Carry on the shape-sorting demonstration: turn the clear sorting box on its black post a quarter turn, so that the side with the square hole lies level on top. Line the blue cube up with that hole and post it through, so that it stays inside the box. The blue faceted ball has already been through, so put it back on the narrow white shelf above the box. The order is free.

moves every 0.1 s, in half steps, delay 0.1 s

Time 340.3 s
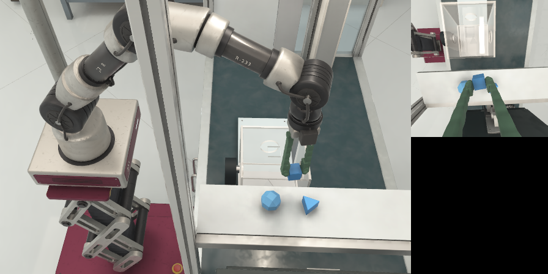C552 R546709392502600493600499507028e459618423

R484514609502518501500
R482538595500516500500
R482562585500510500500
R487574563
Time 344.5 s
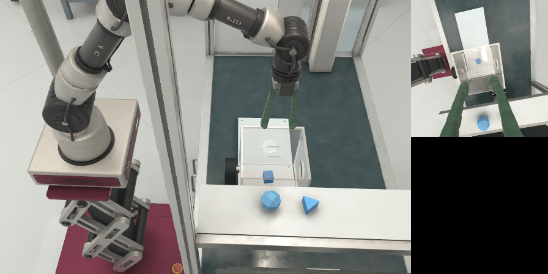C552 R542710421500600494600499495056e454613435

hold
hold
hold
hold
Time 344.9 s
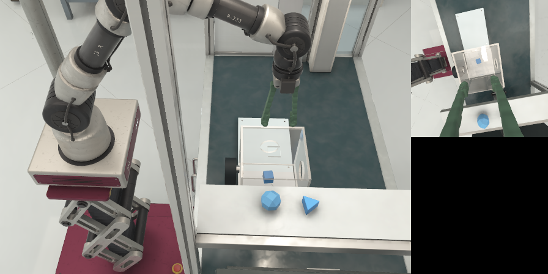C552 R542709421500600494600499495056e454613435

hold
hold
hold
hold
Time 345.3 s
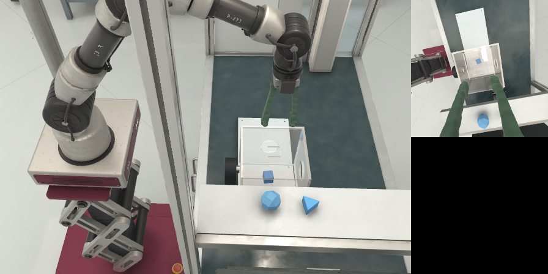C552 R542709421500600494600500495056e454613435

hold
hold
hold
hold
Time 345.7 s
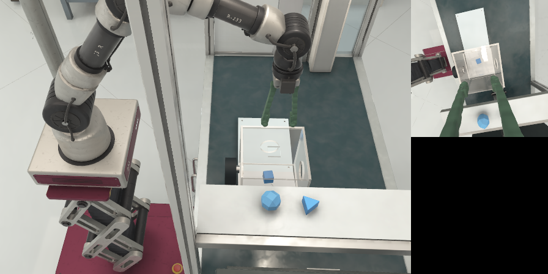C552 R542709421500600494600500495056e454613435

done
